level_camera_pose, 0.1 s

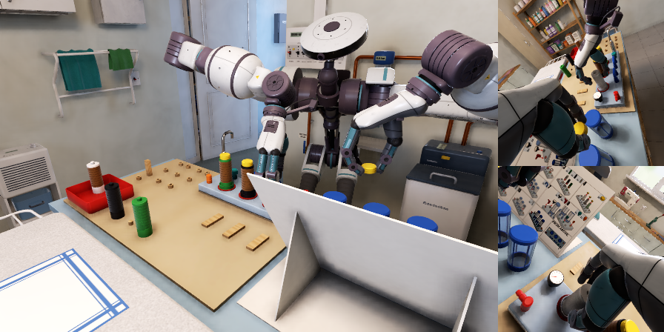R 61 359 767, 1 100 1, -38 2 -92, 54, tips 22 21 153, 30 95 155, 5 95 154. L 262 265 630, 0 100 0, 98 0 -18, 21, tips 22 -38 153, 30 -79 155, 6 -80 154. Base. Camera 479, -1 38 92, 100 2 0
R515590442501600501462502408054t500500500i500500500m500500500 L566566408500600500598500482021t500500500i500500500m500500500 B500500500

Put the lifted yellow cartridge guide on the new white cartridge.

R515588442501600501462502408054 L566566408500600500598500482007t503479493i499517494m501505498
